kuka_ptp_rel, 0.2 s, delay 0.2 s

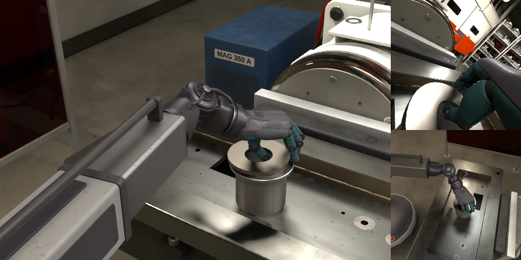R joints -12 89 174 -53 -57 70, 836 37 101, 29 -23 -93, 71 -59 38, 25, tips 17 25 122, 22 66 123, 5 64 122, -12 59 119, -27 62 108. Torso joints 558. Camera 14 -394 704, 68 53 -51, 60 -80 -4

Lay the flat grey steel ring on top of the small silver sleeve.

GRIP(47.3)
SET_thumb({thumb_x -0.3, thumb_y -1.8, thumb_z 0.0})
SET_index({index_x -0.3, index_y 4.1, index_z 0.3})
SET_middle({middle_x 0.0, middle_y 4.2, middle_z 1.0})
SET_ring({ring_x 0.0, ring_y 6.5, ring_z 1.0})
SET_little({little_x -0.7, little_y 8.9, little_z -0.9})
